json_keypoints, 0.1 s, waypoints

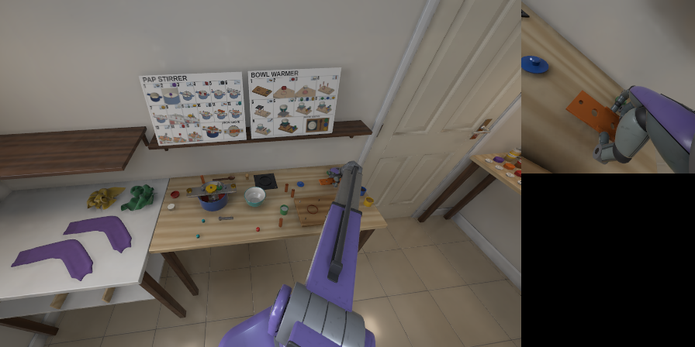R 597 -606 39, 0 0 -100, 94 -33 0, 18, tips 16 21 106, 17 75 105, 7 33 78, -8 29 71, -16 30 62. Base. Camera 30 133 893, 66 -31 -69, -43 -90 0
{"arm": {"points": [597.2, -605.4, 159.0, 579.4, -599.4, 39.0, 614.9, -611.8, 39.0], "thumb": [16.5, 21.0, 105.8], "index": [17.0, 74.6, 105.0], "middle": [6.6, 32.6, 78.3], "ring": [-8.1, 29.0, 71.2], "little": [-16.3, 30.1, 61.7]}, "base": [0.0, 0.0, 0.000]}

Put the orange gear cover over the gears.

{"arm": {"points": [597.8, -605.7, 171.2, 587.4, -601.8, 51.2, 608.8, -609.3, 51.3], "thumb": [17.5, 31.7, 102.7], "index": [18.6, 64.0, 101.2], "middle": [6.6, 31.4, 72.3], "ring": [-8.0, 27.9, 65.1], "little": [-16.3, 30.1, 58.7]}, "base": [-0.5, -0.4, 0.000]}
